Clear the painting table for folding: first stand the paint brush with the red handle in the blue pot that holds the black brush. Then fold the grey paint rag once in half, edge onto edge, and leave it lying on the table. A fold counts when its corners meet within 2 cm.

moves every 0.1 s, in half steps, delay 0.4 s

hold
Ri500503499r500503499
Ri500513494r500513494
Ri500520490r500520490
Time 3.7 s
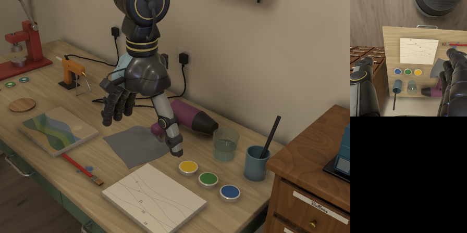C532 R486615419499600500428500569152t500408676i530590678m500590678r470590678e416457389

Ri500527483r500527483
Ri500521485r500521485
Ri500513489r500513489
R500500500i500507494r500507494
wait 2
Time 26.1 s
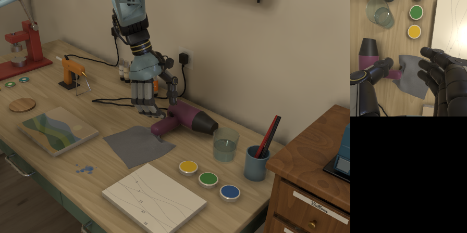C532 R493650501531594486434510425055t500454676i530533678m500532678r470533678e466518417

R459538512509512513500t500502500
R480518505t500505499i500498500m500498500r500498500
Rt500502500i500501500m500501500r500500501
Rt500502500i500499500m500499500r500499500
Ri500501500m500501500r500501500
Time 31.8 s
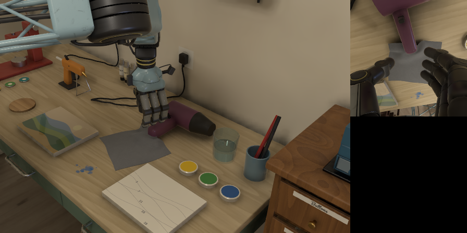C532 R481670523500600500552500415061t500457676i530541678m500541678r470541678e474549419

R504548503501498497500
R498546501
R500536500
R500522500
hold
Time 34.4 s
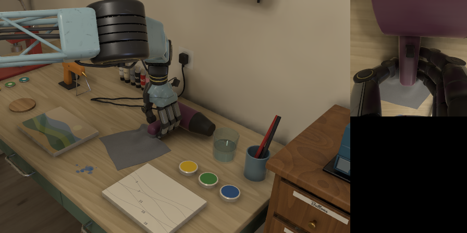C532 R489688529500600499572499431032t500471676i530526678m500526678r470528678e473564428

R528500529
R518506518
R510514511
R504516504
R502512504
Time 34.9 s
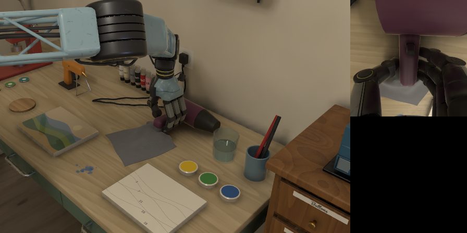C532 R495685535499600499573500431032t500471676i530526678m500526679r470528678e471565432

R501508502
hold
hold
hold
R500502500
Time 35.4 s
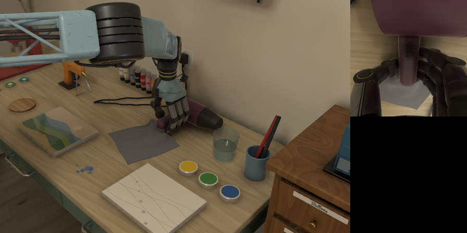C532 R497688537501600499573499431032t500471676i530525677m500526678r470528679e470568436

Rt500518494i500493499m500491497r500490497
Rt500504498i500502500m500501499r500500499
Rt500495500i500508501m500507500r500506500
Rt500493500i500508501m500508500r500507499
Rt500493501i500507501m500507500r500506500
R500500500501500502500t500496500i500503500m500503500r500503500
hold
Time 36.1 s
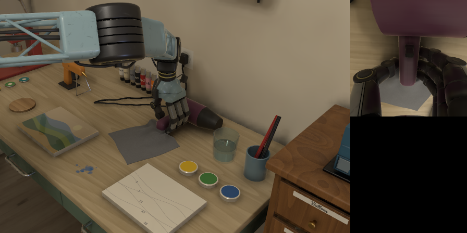C532 R497688537501600500573499431034t500470676i530527677m500528678r470529679e470568436

Rr500499500
hold
hold
R499482498
R499464498
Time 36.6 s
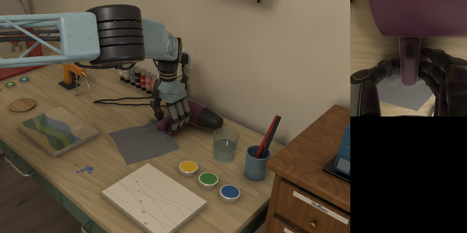C532 R497688537500600500572500431048t500464676i530534678m500535678r470535678e470569436

R498446496500506500500e505470484
R492444493500516500500
R486458485503540501500
R476480474504562500500
R473494469505572502500
R473496469505574502500
R473494469505572502500
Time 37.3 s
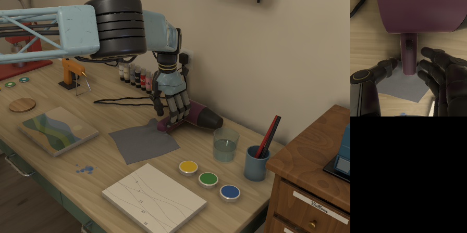C532 R496679537500600500569500427048t500463676i530534678m500535678r470534678e471563433

R474494471504572500500
R474496471503570501500e503474474
R472498471504570503500
R469506469505570502500e497460486
R463518462504570500500e486430512
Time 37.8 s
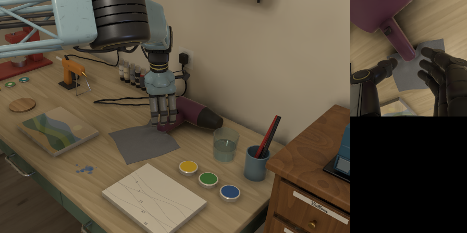C532 R490676529502600504514504401048t500463676i530534678m500535678r470534678e473554424

R462536461503564501500e479428530
R470546468503550501500e487464527
R482550478503532501500e497502517
R492548488501516502500
R498538496
